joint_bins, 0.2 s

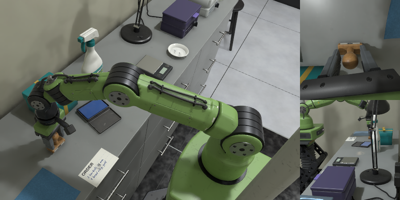R joints -20 70 -4 54 -7 55 15, 540 177 41, 0 0 -100, -15 99 0, 47. Torso joints 279. Camera 78 499 855, 26 -61 -75, -86 -50 11

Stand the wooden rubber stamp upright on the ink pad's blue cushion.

128 129 128 126 128 129 128 19 128
